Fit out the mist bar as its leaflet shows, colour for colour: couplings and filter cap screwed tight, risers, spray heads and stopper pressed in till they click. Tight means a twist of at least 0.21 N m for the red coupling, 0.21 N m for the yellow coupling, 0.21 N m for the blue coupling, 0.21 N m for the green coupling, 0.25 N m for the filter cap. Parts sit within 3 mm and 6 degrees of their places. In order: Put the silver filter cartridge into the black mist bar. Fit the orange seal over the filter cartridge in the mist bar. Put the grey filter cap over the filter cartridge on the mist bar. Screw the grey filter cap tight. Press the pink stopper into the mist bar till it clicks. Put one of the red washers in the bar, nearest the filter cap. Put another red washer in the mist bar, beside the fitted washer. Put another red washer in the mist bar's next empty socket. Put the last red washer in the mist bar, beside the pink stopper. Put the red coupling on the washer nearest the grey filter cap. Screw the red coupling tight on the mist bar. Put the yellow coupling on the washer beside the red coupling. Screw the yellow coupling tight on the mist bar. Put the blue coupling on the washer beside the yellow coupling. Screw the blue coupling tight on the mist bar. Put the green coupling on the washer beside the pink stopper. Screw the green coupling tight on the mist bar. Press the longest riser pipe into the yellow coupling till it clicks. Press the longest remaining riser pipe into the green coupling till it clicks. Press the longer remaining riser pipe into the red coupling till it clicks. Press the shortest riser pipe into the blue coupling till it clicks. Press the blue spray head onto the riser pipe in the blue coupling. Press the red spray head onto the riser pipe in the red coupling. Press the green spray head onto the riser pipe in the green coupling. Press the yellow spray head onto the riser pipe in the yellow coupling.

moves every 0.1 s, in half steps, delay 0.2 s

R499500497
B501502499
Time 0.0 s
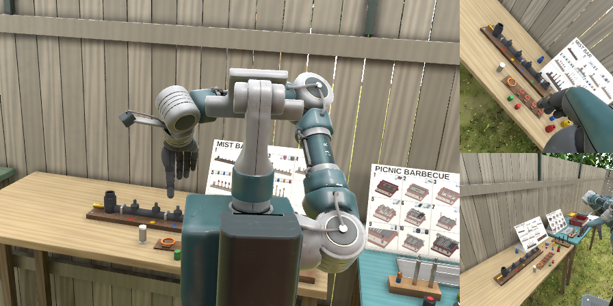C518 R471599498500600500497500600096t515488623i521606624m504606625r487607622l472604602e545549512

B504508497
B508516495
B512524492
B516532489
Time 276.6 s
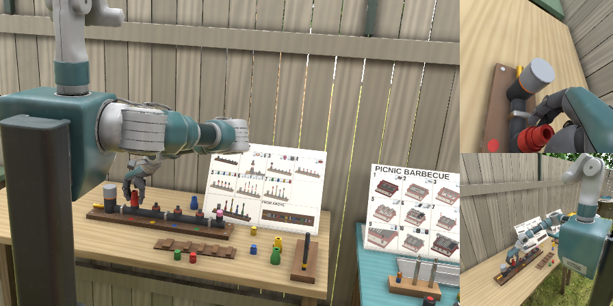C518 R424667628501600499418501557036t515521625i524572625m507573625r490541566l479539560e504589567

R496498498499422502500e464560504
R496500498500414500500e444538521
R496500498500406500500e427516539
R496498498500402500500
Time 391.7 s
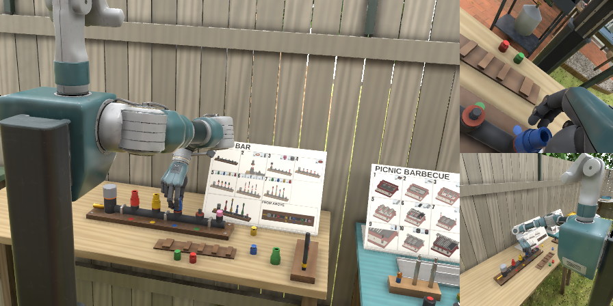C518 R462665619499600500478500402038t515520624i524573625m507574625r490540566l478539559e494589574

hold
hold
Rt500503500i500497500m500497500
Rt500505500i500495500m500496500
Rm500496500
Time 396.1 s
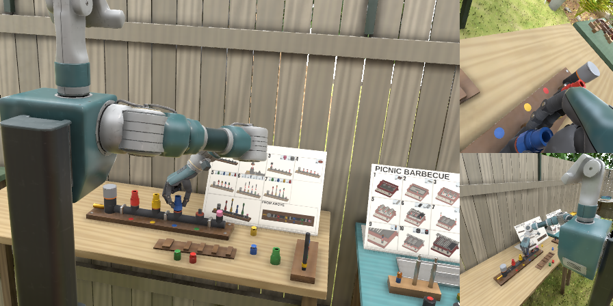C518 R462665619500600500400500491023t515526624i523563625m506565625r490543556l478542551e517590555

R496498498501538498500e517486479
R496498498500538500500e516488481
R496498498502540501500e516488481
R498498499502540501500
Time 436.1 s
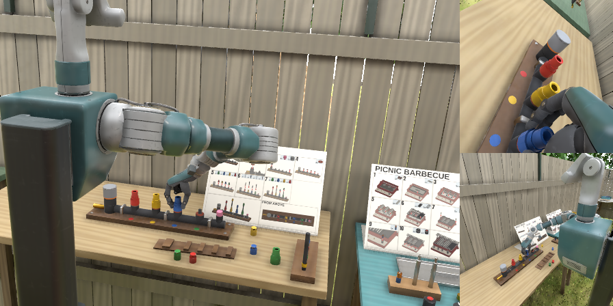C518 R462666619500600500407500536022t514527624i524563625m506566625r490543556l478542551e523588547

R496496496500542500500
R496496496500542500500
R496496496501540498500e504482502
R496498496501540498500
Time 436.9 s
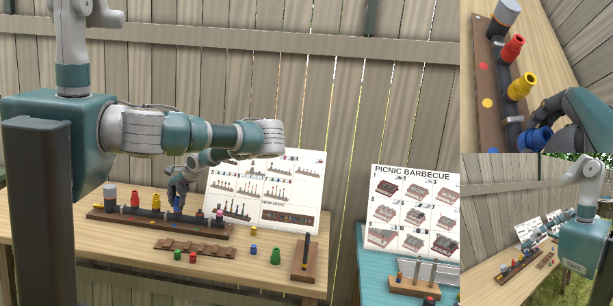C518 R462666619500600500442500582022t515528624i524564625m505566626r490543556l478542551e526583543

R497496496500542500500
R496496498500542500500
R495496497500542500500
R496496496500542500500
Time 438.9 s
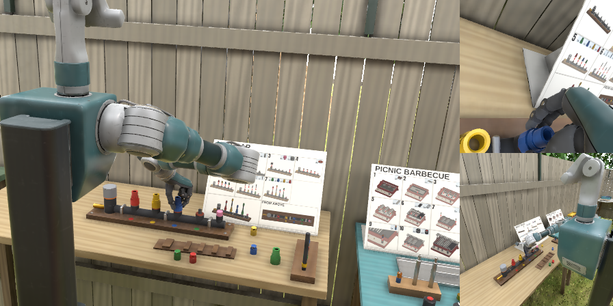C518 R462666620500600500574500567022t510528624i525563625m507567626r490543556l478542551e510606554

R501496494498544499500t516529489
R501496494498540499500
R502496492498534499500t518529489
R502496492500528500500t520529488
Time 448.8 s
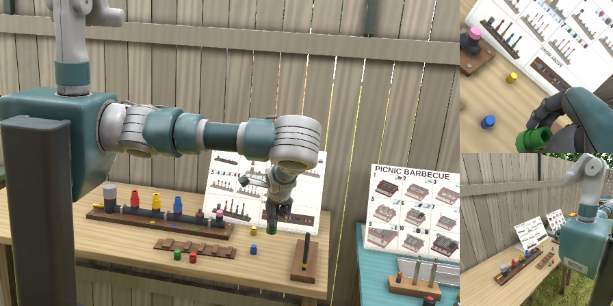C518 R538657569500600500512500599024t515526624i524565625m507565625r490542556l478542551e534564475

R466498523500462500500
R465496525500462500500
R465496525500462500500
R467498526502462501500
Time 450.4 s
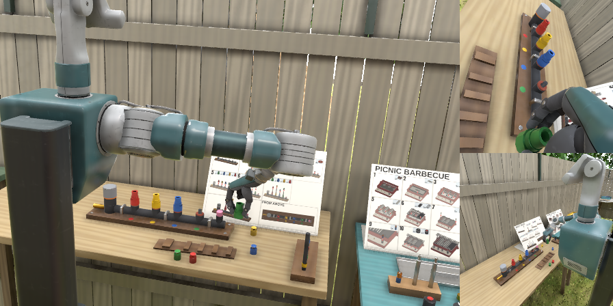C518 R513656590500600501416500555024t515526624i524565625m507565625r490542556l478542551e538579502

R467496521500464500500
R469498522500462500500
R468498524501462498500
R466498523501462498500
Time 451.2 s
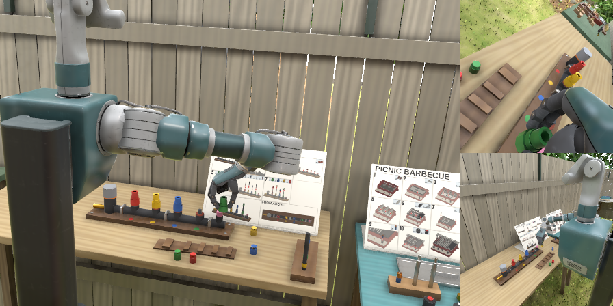C518 R501655600500600500400500503024t515526624i524565625m507565625r490542556l478542551e534586523

R466498523500464500500
R468496524501464498500
R468496524501462498500e470500559
R469496522500462500500e467498557
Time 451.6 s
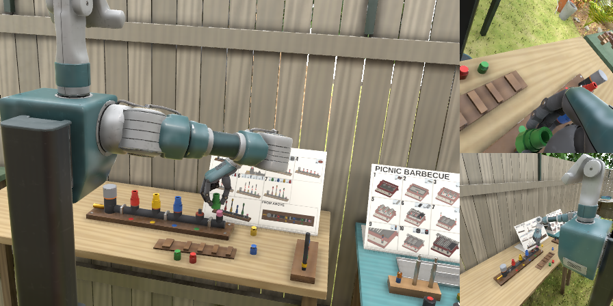C518 R494655605500600500403500477024t515526624i524565625m507565625r490542556l478542551e529588535

R470498520500466500500
R473500518498470499500
R475506514499474497500
R475512514501482498500
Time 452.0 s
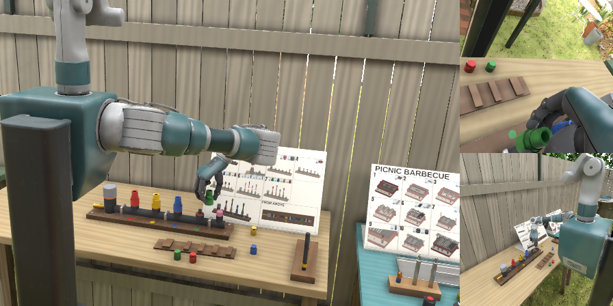C518 R489655610500600500412500452024t515526624i524565625m507565625r490542556l478542551e523589547

R476520512500488500500
R478524509500492500500
R481520506500494500500
R487514504
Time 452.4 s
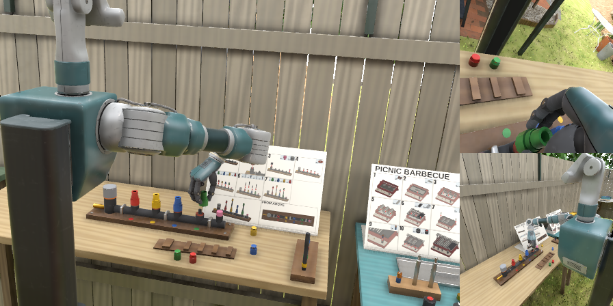C518 R484658613500600500419500442024t515526624i524565625m507565625r490542556l478542551e517590554

R492508503
hold
hold
hold
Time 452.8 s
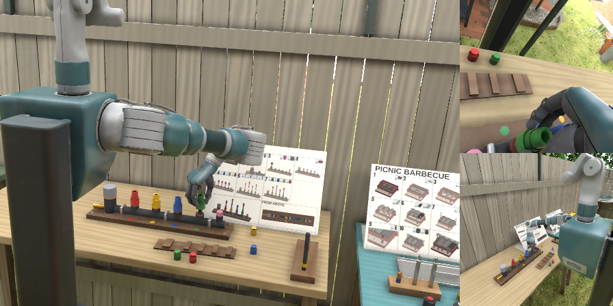C518 R482661614500600500420500440024t515526624i524565625m507565625r490542556l478542551e515592556

R496500498502498501500
R496502498504498502500
R496504498503500504500
R498506499
R496510498502500501500
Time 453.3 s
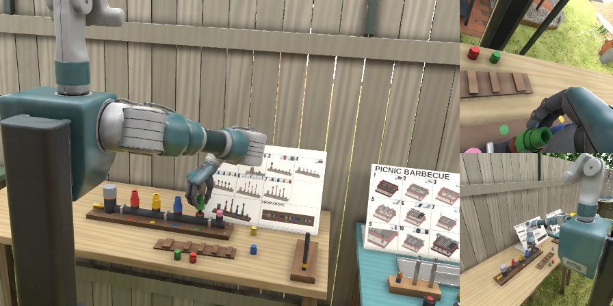C518 R482662614499600501420500440024t515526624i524565625m507565625r490542556l478542551e515593556

R496510500
R496510498
R496508498
R497506496
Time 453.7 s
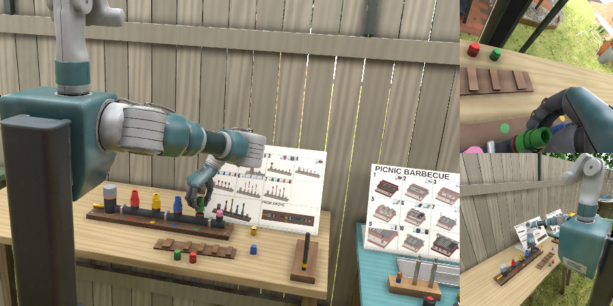C518 R482664615498600502420500440024t515526624i524565625m507565625r490542556l478542551e515594555

R496504498
R496502498
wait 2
R496502498500506500500t502521494i498491498m499490496
R496502498500512500500t502522493i498490497r499501500
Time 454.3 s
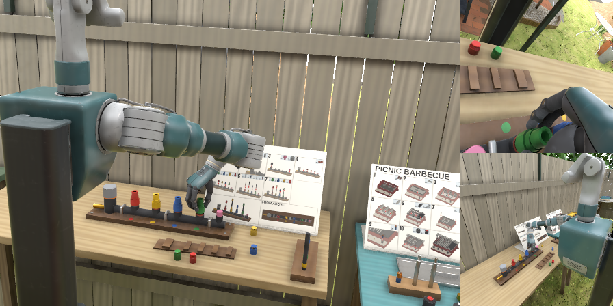C518 R482665615498600502420500440024t515526624i524565625m507565625r490542556l478542551e514595556

R496502498500520500500t503524492i498489497m499489495
R496502498500528500500t502523493e514498485
R496500498500534500500
R496500498500538500500m500489496
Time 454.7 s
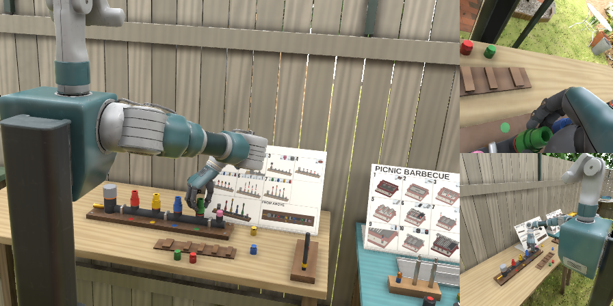C518 R482665615498600502414500448023t516526624i524565625m506564625r490543556l478542551e515595554

R496500498500540500500
R496500498502542501500
R496502500502542501500
R496502500500542500500
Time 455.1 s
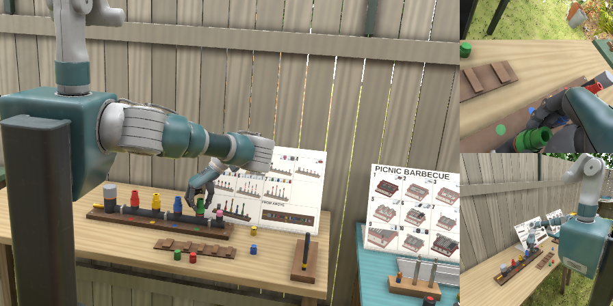C518 R482665615499600502404500473023t515526624i524565625m506564625r489543556l478542551e520594549

R496500500500540500500e519494471
R496502500502540501500e520492470
R496502498502540501500
R496500498500542500500
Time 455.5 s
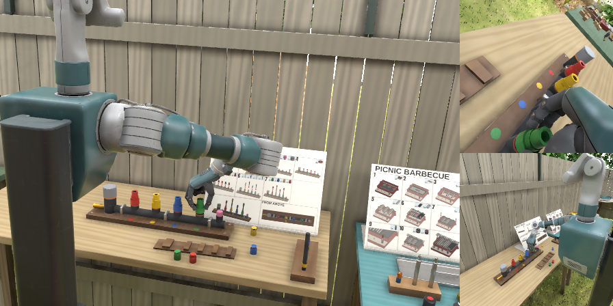C518 R482665615500600503400500502023t515526624i524564625m506564625r489543556l478542551e524594542

R496502500500542500500
R497502501500540500500
R496500498502540501500
R496502498502540501500
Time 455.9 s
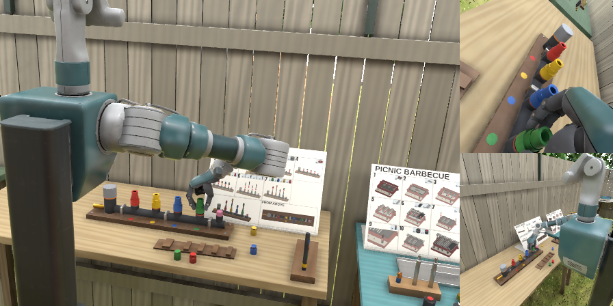C518 R482665615501600503405500531023t516526624i524564625m506564625r489543556l478542551e528593536

R496500498500540500500
R496500500500540500500
R497500501500542500500e509484487
R498500499502542501500e508484488
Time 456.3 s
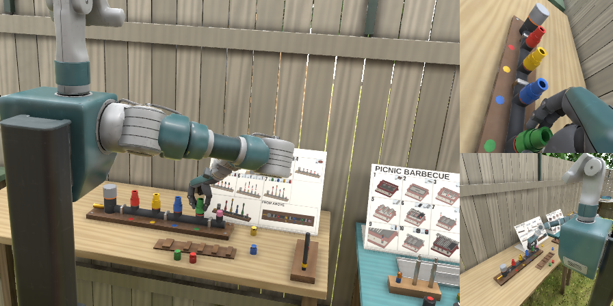C518 R482665615501600502418499557023t515526624i524564625m506564625r489543556l478542551e530591531

R497500501500540500500
R496500498500540500500
R498500499501542498500
R498500499501542498500
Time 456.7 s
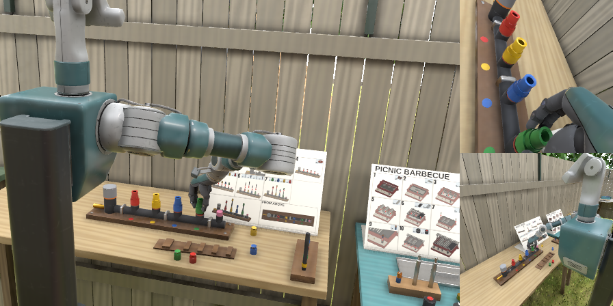C518 R482665615501600502438499578023t515526624i524564625m506564625r489543556l478542551e532588528

R498500499500540500500
R498500499500540500500
R498500499500542500500
R497500501500542500500
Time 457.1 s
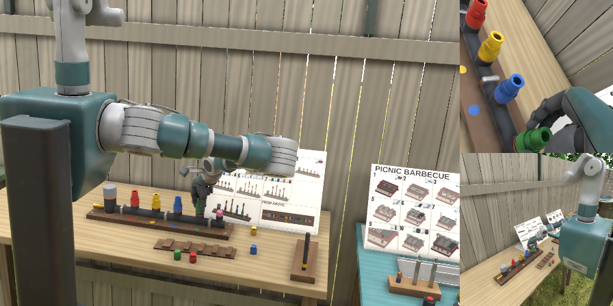C518 R482665615502600502462499593023t515526624i524564625m506564625r489543556l478542551e532589526

R498500499500542500500
R498500499501540498500
R498500499501540498500
R498500499500540500500
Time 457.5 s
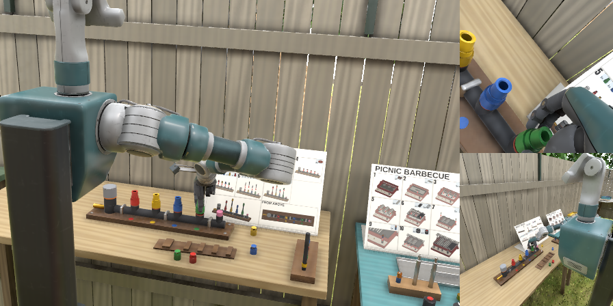C518 R482665615502600501491499600023t515526624i524564625m506564625r489543556l478542551e531594526

R498500499500542500500
R498500499500542500500e488514519
R498500499500540500500
R498500499500540500500
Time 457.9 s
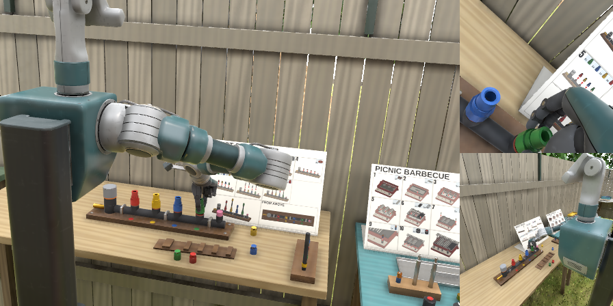C518 R482665615503600501521499598023t515526624i524564625m506564625r489543556l478542551e529598528

R498500499501540498500
R498500499501540498500
R498500499500540500500
R498500499500540500500
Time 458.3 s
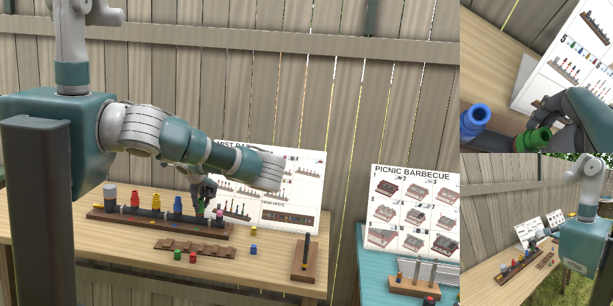C518 R482665615503600500548498588023t515526624i524564625m506564625r489543556l478542551e526602532

R498500499498540499500e478514529
R498500499498540499500e478512529
R498500499500540500500e478516527
R498500499500542500500e477518524
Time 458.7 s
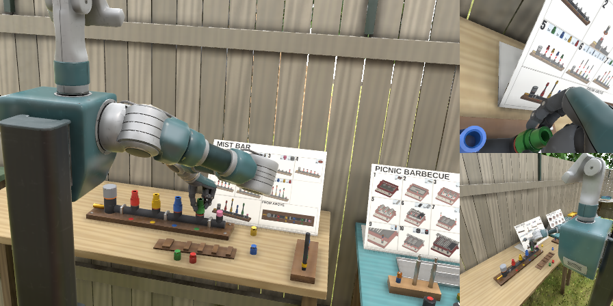C518 R482665615502600499571499571023t515526624i524564625m506564625r489543556l478542551e522606537

R498500499500542500500
R498500499498540499500t502524492i498489497m500490496
R498500499501536498500
R498500499501530498500
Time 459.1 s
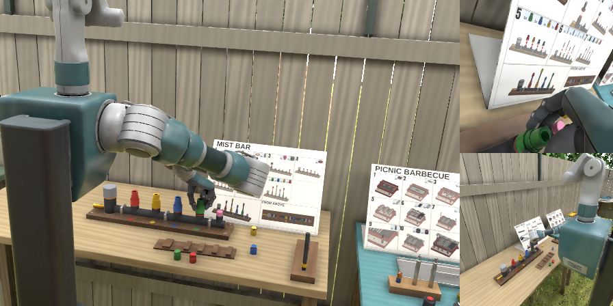C518 R482665615502600499588499547023t515526624i524564625m506564625r489543556l478542551e517609543

R499500497500524500500
R498500499500516500500
R498500499500508500500
hold
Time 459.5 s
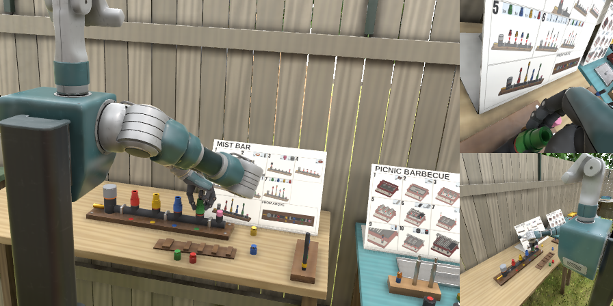C518 R482665615501600498596499528023t514526624i524564625m506564625r489543556l478542551e512612546

hold
Rt501512497i499494498m500495498
Rt499500500i500499500m500499500
Rt500499500i500501500m500501500
Rt500499500i500502500m500502500
Rt500499500i500503500m500503500
Rt500498500i500503500m500503500
Rt501495500i500506500m500506500r500498503l500499503
Rt501496500r500499503
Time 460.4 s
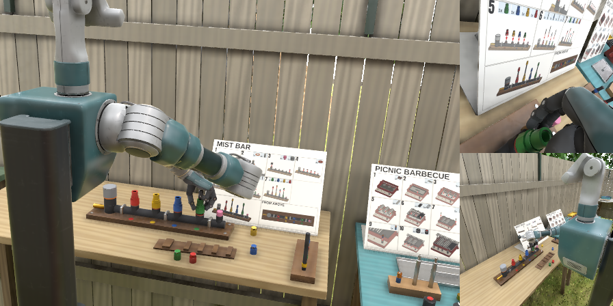C518 R482665615501600498597499526028t514523624i524566625m506566625r489543556l478542551e512612547

Rt501499500r500498507l501498506
Rl500499503
Rr500500504
Rr500500502l500500502
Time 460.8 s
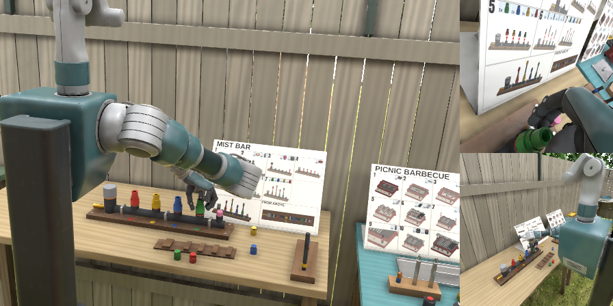C518 R482665615501600498597499526037t514520624i524572626m506572625r490542560l478540554e512612547

Rr500500502
hold
Rl500500502
R497500496500494500500r500499501
R497498492504480502500l501500501
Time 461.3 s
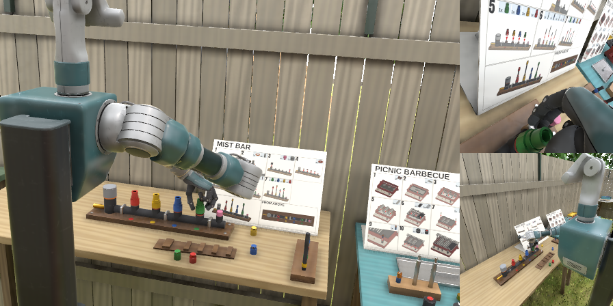C518 R482665615501600498597499526036t515521624i524572626m506572625r490541565l478540558e512612547

R499498493504460502500
R500498496502440501500l501499501e544470462
R499498497499422502500e552460455
R496498498499408502500e557454441
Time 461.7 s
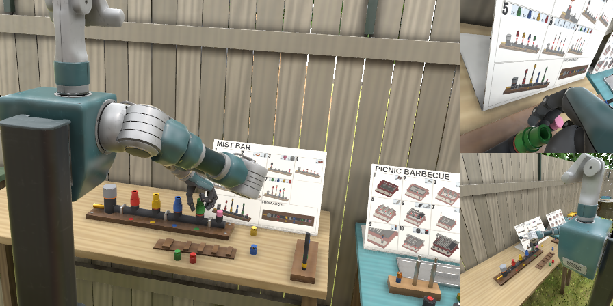C518 R482665614501600500590499545036t515521624i524572626m506572625r490540566l479540559e515611543

R496498498500400500500e553452435
R496498498502396501500e547448438
R497500496501398503500e540450448
R498498499501402503500e531448464
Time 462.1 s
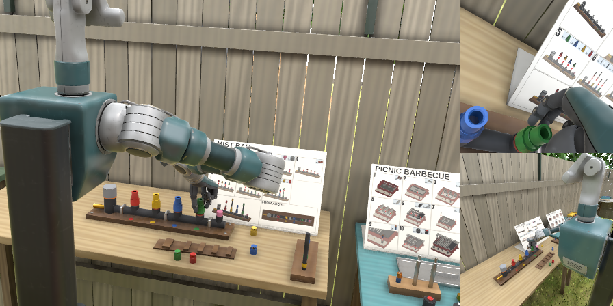C518 R482665614501600499543500590036t515521624i524572626m506572625r490540566l479539560e525602533

R498498499501410503500e522448484
R498496499502422501500
R498496499502432501500
R500498500500438500500
